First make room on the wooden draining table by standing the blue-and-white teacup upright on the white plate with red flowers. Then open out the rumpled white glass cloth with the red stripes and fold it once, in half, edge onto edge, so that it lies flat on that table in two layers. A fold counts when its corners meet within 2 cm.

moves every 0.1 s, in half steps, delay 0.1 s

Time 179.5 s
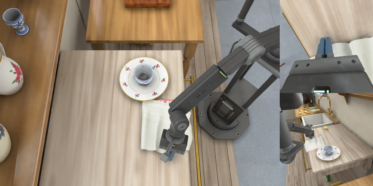C566 R523757294487587453404500527002

R501478506498496500500
R503476505498496500500
R504476507498496500500
R504474507
R503476505498498500500
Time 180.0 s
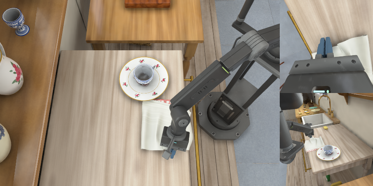C566 R524752296488586451403500524002

R503482503499498502500
R501486504499498502500
R501492504
hold
hold
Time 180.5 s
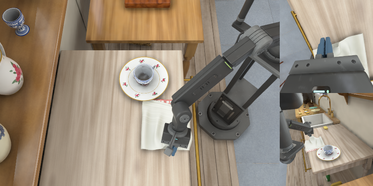C566 R524747297487586450403499523002

hold
R508500500500494500500
R515500503500490500500
R517500504502488500500
R515500504502488500500
R515502504502488500500
